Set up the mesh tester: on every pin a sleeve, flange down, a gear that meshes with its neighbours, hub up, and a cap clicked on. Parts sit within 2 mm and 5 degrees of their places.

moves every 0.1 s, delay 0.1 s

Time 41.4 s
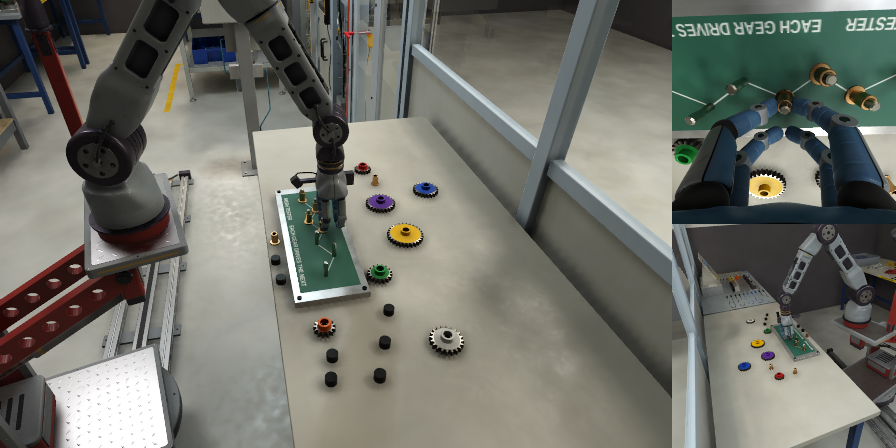C537 R493662472500600500482500598012t519487647i518515647m482509645r482491645e440521470

R500499499r500499500
R500499500t500498500i500500499m500502500r500498500
R499498500t500498500i500501500m500502500
R499496500t500495500i500504499m500506500r500495500
R499494500t500494500i500506500m500508501r500492501
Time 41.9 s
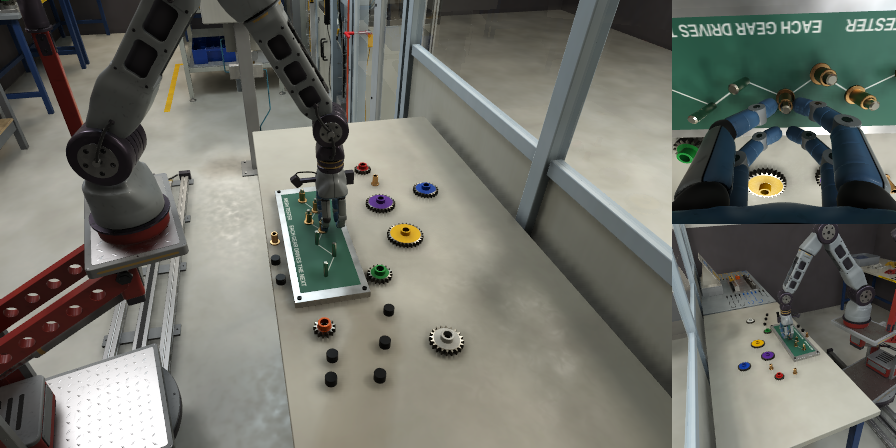C537 R493661472500600500482500598016t519485647i518518647m482510645r482489645e439521470

R500488501i500504500m500508502
R501479503i500501500m500506501r500494501
R501479515i500499500
R500488535m500502500
R499496549i500499500
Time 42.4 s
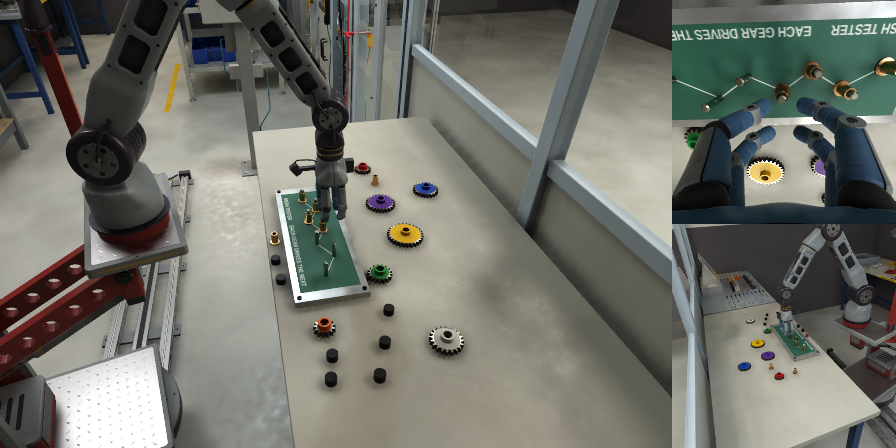C537 R493654474500600500482500598026t519479647i518522647m482519646r482481646e434517471

R499498551i500499500r500499501
R500499550
R500499550
R499499551
R497500552
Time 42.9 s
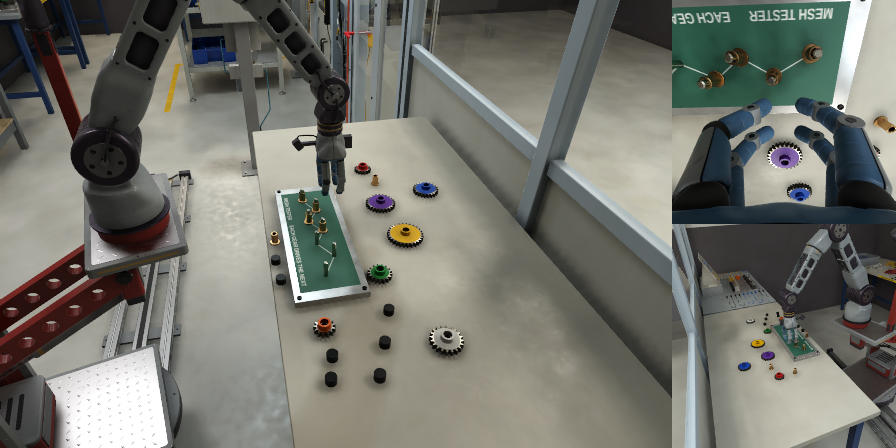C537 R493652501500600499482501598025t519479647i518521647m482520646r482479647e433518483

R497500553
R499499552
R499502550
R500506550
R499510545
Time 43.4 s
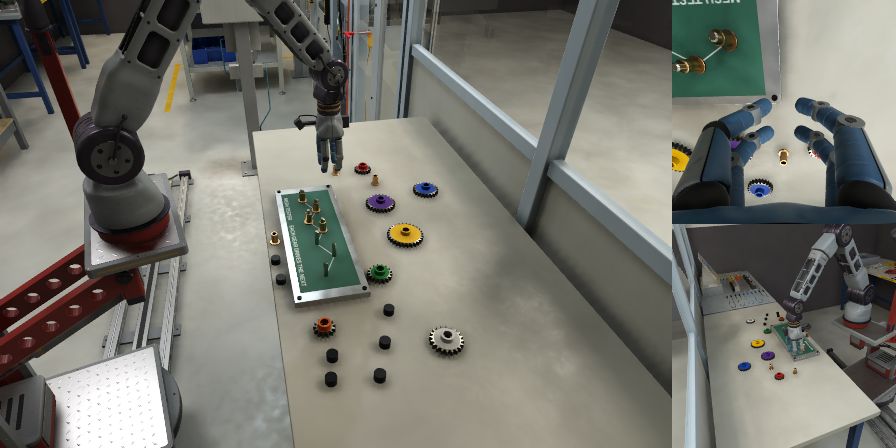C537 R493652528500600499482501598025t519479647i518521647m482520646r482479647e434522497

R498513535
R498513522
R499511510
R500507503
hold
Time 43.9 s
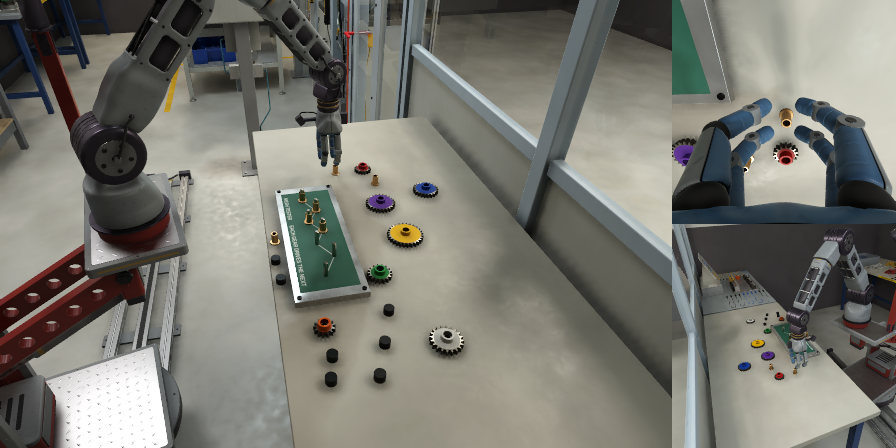C537 R492658544500600499482501598025t519479647i518521647m482520646r482479647e437529507

hold
hold
R501506500
R501511501
R500514501
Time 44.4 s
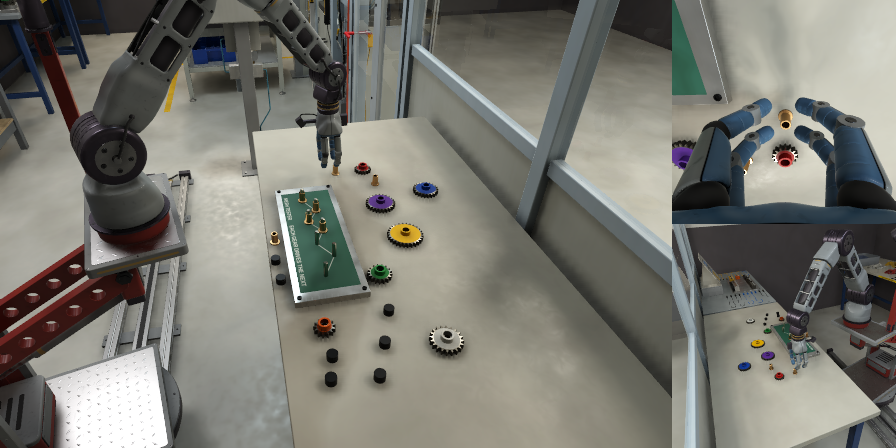C537 R492659545500600500482500598025t519479647i518521647m482520646r482479647e438530508

R499512500
R500510499
R500506500
R500503500
hold
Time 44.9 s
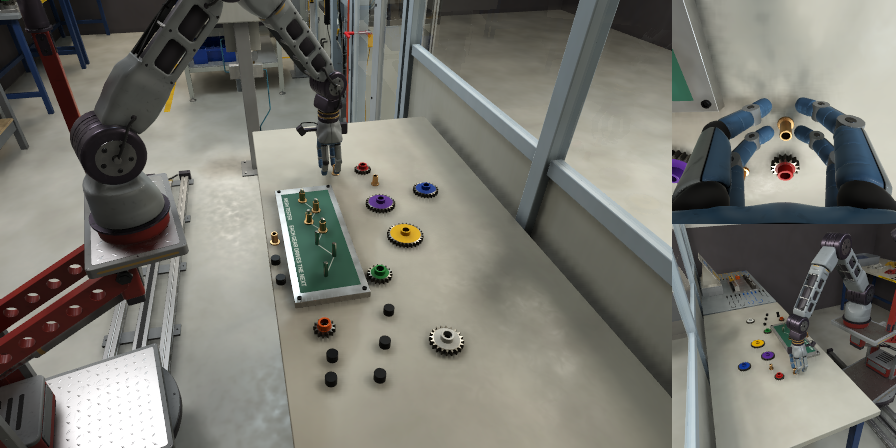C537 R492665545500600500482500598025t519479647i518521647m482520646r482479647e440532509

hold
hold
R501501500t500504500i500497500m500498501r500504500
Rt500506500i500495500m500496501r500506500
Ri500495500
R500500501t500505500i500495500m500494500r500505500
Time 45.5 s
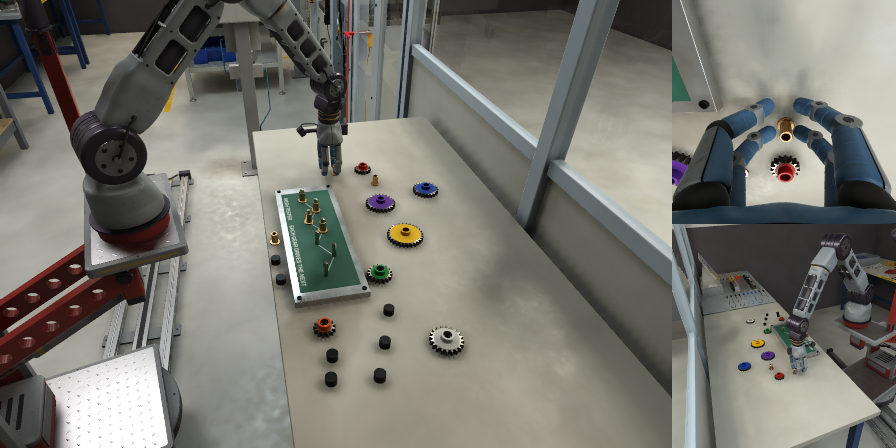C537 R493666545500600500482500598018t519484647i518518647m482518647r482483647e440533510

Rt500503499i500496499m500495499r500504499
Rt500510496i500486495m500485494r500515494
Rt500516492i500478489m500476488r500524488
R500499500t500513494i500481491m500478489
R500495499t500494503i500507503m500499500r500500501
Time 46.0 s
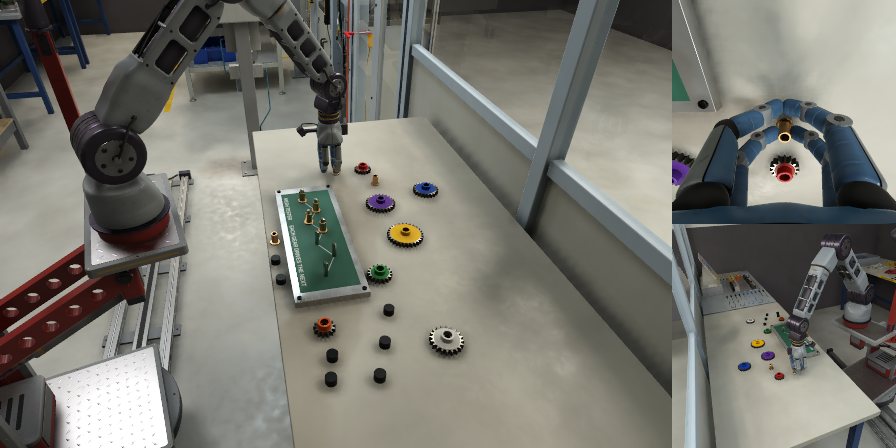C537 R493666545500600500482500598000t519494644i518506643m482514646r482487646e440533510

R500489497i500507504m500499501r500500501
R500481493m500498501
R500474487
R497473474m500496499r500503499
R495477461
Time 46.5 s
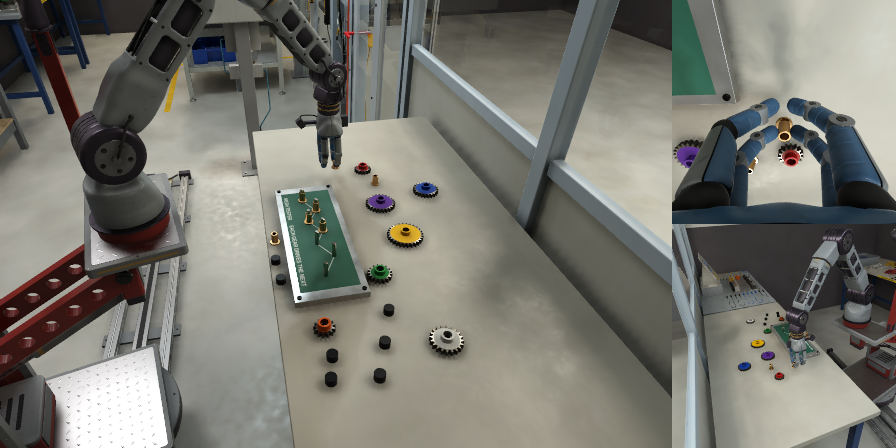C537 R492657541500600500482500598008t519488646i518512646m482515648r482485648e437528506

R494482452m500495498r500504499
R494487449
R494491449r500505498
R495495450m500495498
R494498449r500506498
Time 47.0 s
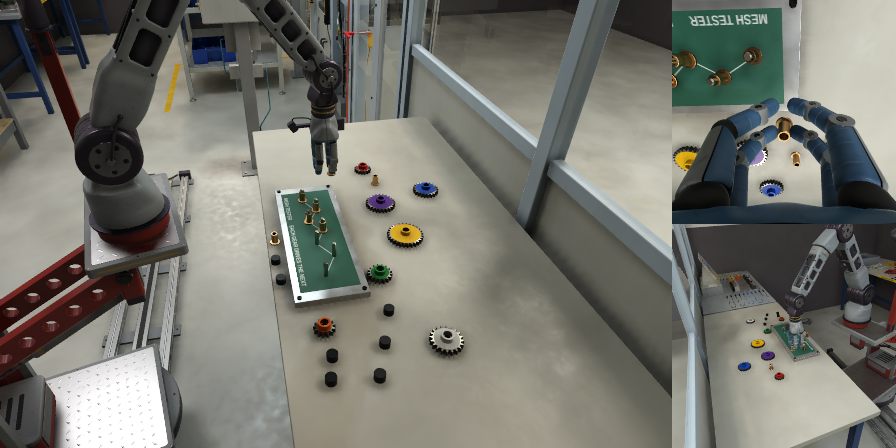C537 R489649515500600500482500598008t519488647i518512647m482514647r482486647e430518491

R493500448r500506498
R492501447m500494498
R492502448
R493501449m500494497r500507497
R495499449m500493497
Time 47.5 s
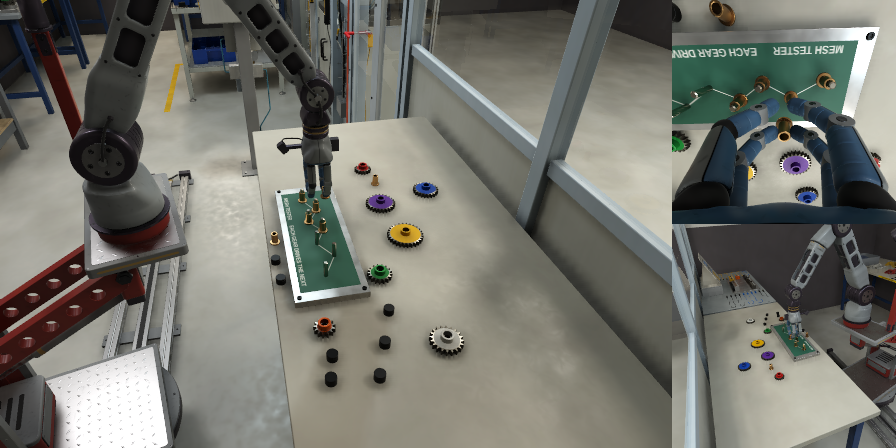C537 R485650487500600501482499598008t519488647i518512647m482514647r482486647e427514477

R494499448
R493500450r500507497
R494502458r500508497
R495503467m500492497
R497503479
